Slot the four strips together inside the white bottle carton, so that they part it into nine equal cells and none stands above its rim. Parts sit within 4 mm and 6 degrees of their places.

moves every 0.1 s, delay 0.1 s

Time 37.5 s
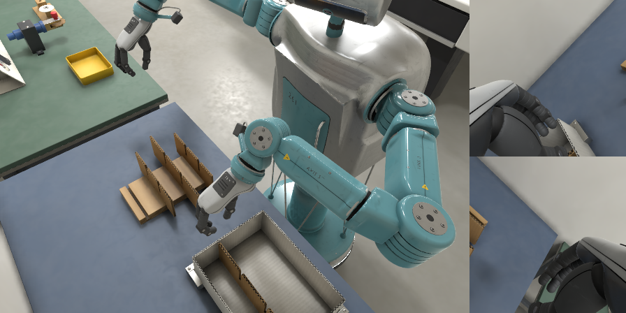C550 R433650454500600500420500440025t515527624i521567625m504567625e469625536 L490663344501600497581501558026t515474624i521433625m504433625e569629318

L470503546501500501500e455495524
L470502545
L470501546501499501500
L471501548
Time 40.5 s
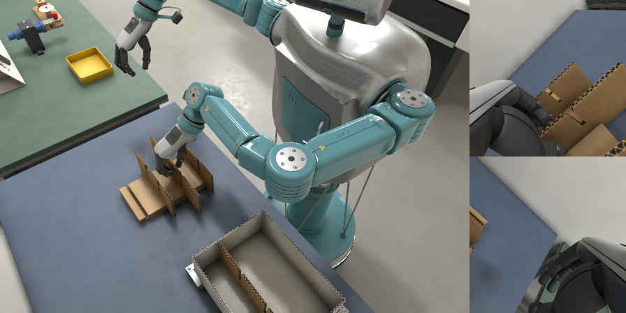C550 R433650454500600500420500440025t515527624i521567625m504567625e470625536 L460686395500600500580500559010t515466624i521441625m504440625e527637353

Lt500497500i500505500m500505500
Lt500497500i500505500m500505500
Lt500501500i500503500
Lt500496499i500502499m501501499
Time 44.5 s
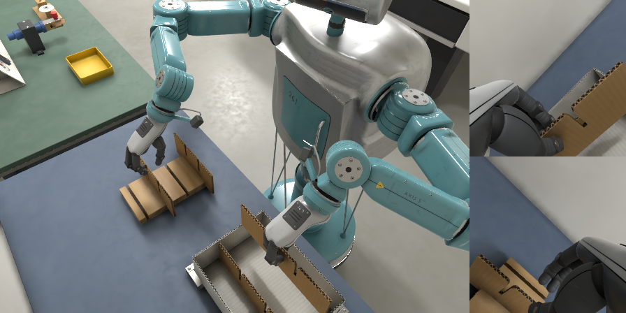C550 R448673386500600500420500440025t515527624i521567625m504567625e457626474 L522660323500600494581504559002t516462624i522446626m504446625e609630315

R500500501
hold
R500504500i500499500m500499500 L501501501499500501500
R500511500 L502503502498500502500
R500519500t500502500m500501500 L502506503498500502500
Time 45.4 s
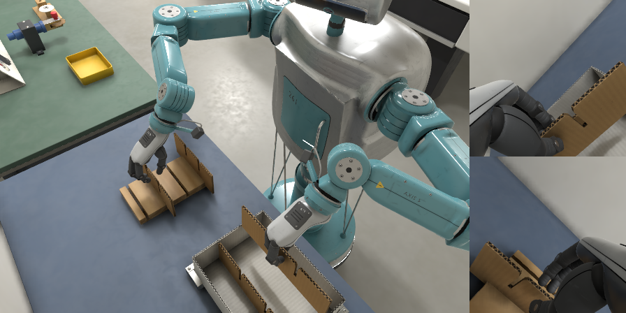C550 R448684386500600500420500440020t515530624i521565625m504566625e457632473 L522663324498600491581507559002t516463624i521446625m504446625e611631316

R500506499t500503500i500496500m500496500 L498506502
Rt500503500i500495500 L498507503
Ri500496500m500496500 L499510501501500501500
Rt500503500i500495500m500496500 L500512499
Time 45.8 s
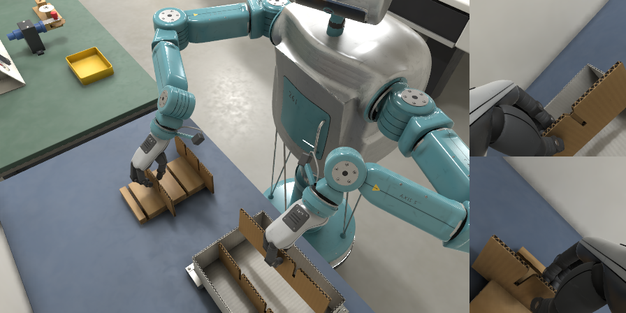C550 R448686385500600500420500440014t515533624i521561625m504563625e457632473 L522666325498600491581507559002t516463624i521446625m504446625e610632316

Rt500503500i500495500m500496500 L502515498502500502500
Rt500503500i500495500m500496500 L501517499503500502500
Rt500503500i500495500m500496500 L501520499
Rt500499500i500499500m500496500 L501521499501500501500
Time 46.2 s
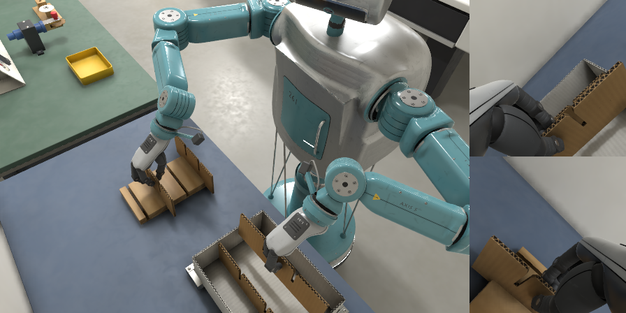C550 R448686385500600500420500440006t515536624i521556626m504558625e457632473 L522672324495600494580507559002t516463624i521446625m504446625e613633316

Rm500495500 L501521500
Rm500495500 L501519500
Rt500503499i500497499m500501500 L501516500
Rt500508498i500494498m500501499 L500513500
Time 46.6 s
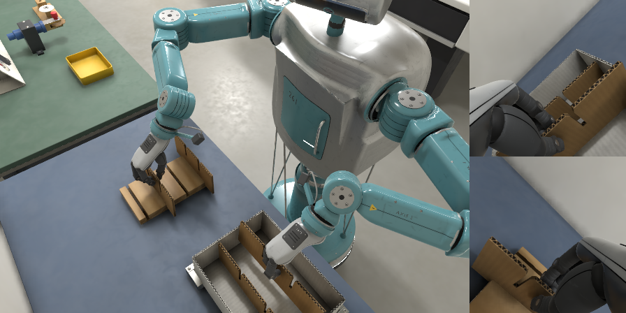C550 R448686385500600500420500440005t515534624i521554626m504553626e457632473 L523681324495600495580507559002t516463624i521446625m504446625e615636317

Rt501512496i499492497m500499498 L500508499
Rt501511497 L500505499
Rm500497499 L500502499
hold
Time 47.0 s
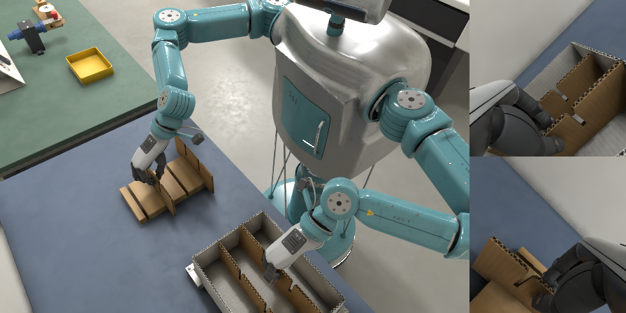C550 R448686385500600500420500440002t515537624i521553625m504554625e457632473 L523684324495600495580507559002t516463624i521446625m504446625e615636317

hold
L499502499503502497500t500490497
L498503499505504495500
L498503499504504496500
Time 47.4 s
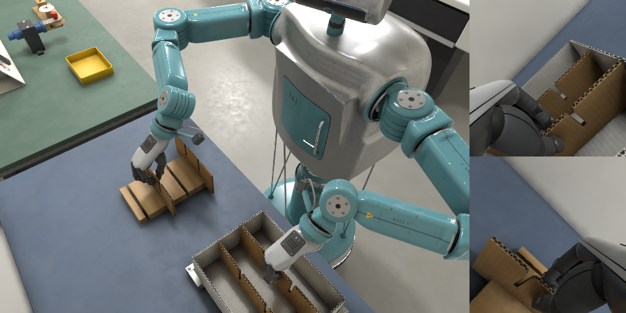C550 R448686385500600500420500440002t515537624i521553625m504554625e457632473 L522685324498600499582502557002t516463624i521446625m504446625e614636317

L500503499
L501503500
L500503500t501493497i500505498m500502499
L500503500t500498499i500502499m500501499
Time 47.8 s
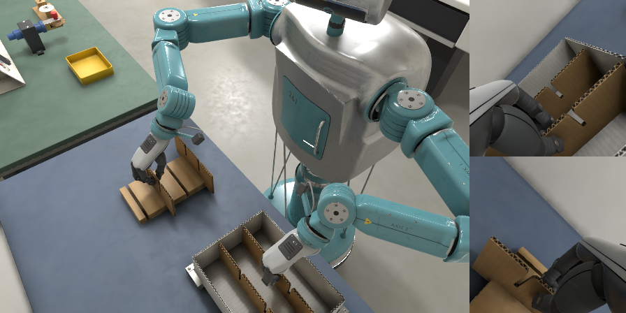C550 R448686385500600500420500440002t515537624i521553625m504554625e457632473 L522686324499600500583500556002t516463624i521446625m504446625e614636316

L500503500t500501500i500499500m500499500
L500503500t500501500i500498500m500498500
L500502500t500502500i500498500m500498500
L500493501t500502500i500497500m500497500
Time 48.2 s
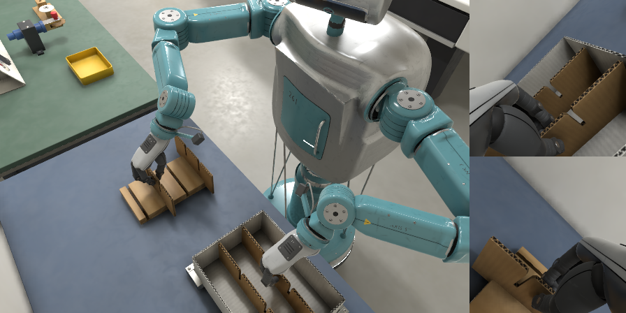C550 R448686385500600500420500440002t515537624i521553625m504554625e457632473 L522687323500600500583500556005t515464624i521444625m504444625e614637316

R500499500 L500482501t500505500i500494500m500494500
R500493500 L501468500t500509500i500490500m500489500
R499485500 L501457499t500507500i500491500
R499475500 L500449500502500501500
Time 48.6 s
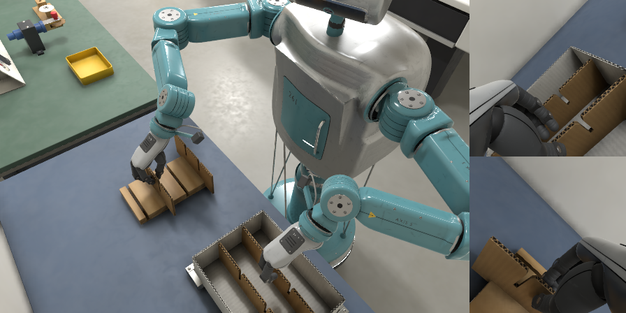C550 R448684385500600500420500440002t515537624i521553625m504554625e457632473 L522678324499600500583501556020t515471624i521436625m504436625e614635316

R498467500 L497448502505500502500i500498500
R499456500 L494457505510500505500t500501500e497489499
R500448501499501499500 L492469507514500509500i500499500e503492501
R505447499495501496500 L492480508515500511500
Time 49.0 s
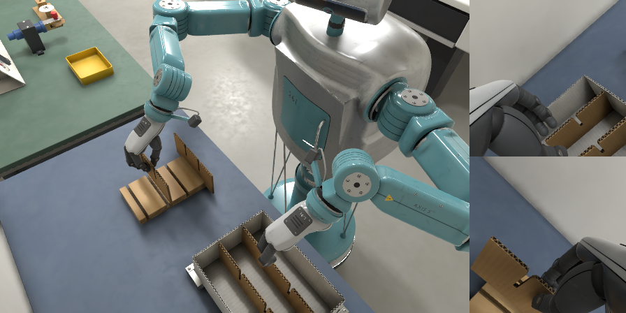C550 R447666385500600499419500441002t515537624i521553625m504554625e458622473 L520657326492599513583499556026t515474624i521433625m504432625e613630316

R510453498490501493500 L492487508516500511500
R514464496487501491500 L491492508516500510500
R516476495485501490500 L491494507517500510500t500501500m500499500
R517485495484501489500 L491495508517501511500
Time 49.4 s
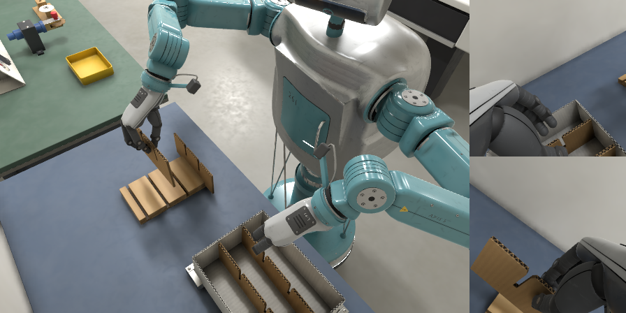C550 R452651384510598485419499442002t515537624i521553625m504554625e458619476 L517653330480592532583499555027t515474624i521432625m504432625e616631317

R517490496483500488500 L491495508516501511500
R516492496483501488500 L491495509516500511500
R516493496483501488500 L491495508516500511500
R517494495483501489500 L491496507516500511500
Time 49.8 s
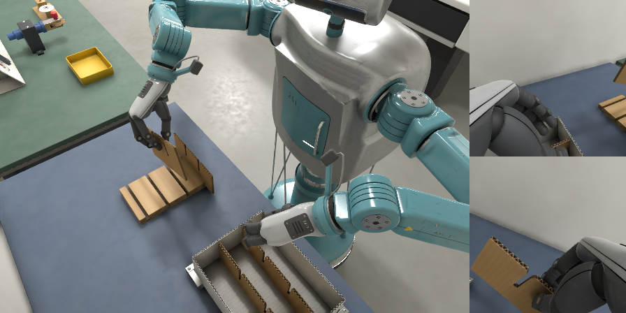C550 R461646380527587459418499443002t515537624i521553625m504554625e455625484 L512650335465576555584499554028t515475624i521432625m504432625e620632318

R518494494483501489500 L492497508516500511500
R518494495483501488500 L492498509517500511500
R518494495484501488500e498516512 L491497510517501510500t500501500i500499500m500499500
R518493495484501489500 L490496510516501510500
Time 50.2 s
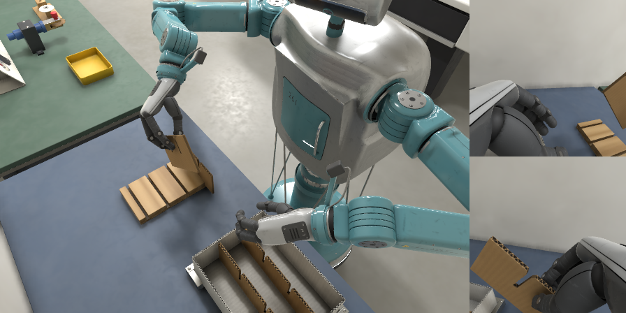C550 R468643378537572441417499445002t515537624i521553625m504554625e455631487 L508648338456557569584499554028t515475624i521432625m504432625e622633319

R518494495483501489500 L490496511516500511500
R517494494483501488500 L490498510516500511500
R517494493483501488500 L490498510516501511500
R518495493484501489500 L489497509517501511500
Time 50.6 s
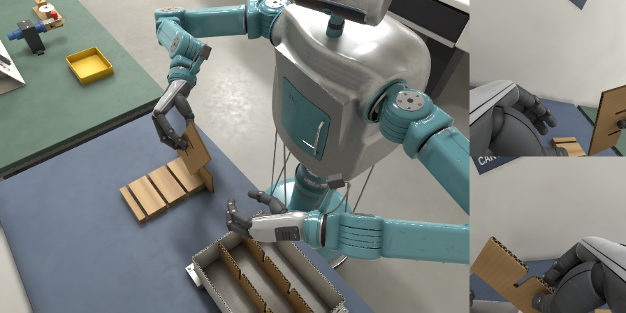C550 R476639374547546425415499447002t515537624i521553625m504554625e455641490 L503645344450530581585500553030t515475624i521431625m504431625e620636319

R517495494484501490500 L489497509516500510500t500501500i500499500
R513496495488500492500t500509497 L491497509513500508500
R508498497493500495500 L494498508510500506500
R505499498496500497500 L496499506508500505500
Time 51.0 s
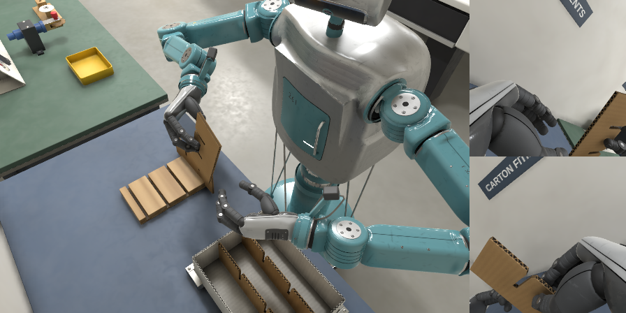C550 R482636372551527418415500447002t515537624i520553625m504554625e456651488 L499643347448507585585500552031t515476624i521430625m504431625e617641318

R504500498496500497500 L496499505508500505500
R503500499497500498500 L495498505508500505500
L495499504508500505500
R500499500 L497499503505500504500
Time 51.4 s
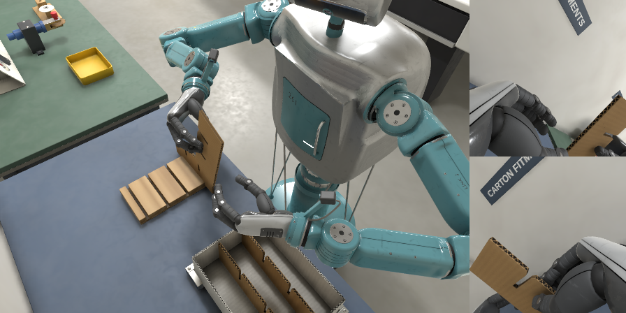C550 R483636372551522417415500448002t515537624i520553625m504554625e457654487 L498642349448494585585500552031t515476624i521430625m504431625e615651319

hold
R500500500
L500500500
hold
L498499503t500499500
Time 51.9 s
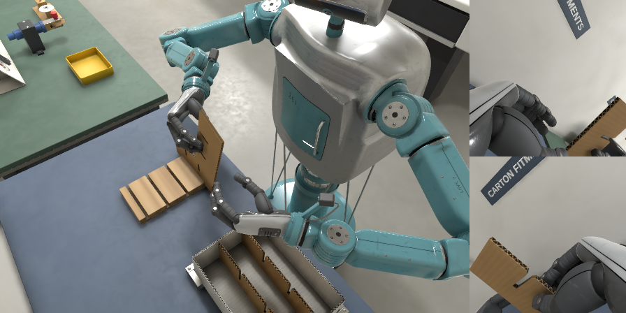C550 R483636372551522417415500447002t515537624i520553625m504554625e457654487 L497642349448492585585500552031t515476624i521430625m504431625e615653319

L495498509t500495499i500503499m500501499
L490496516t500496500i500504500m500504500e489501497
L486495522e483498495
L485494524t500497501i500503501m500504501e481494494
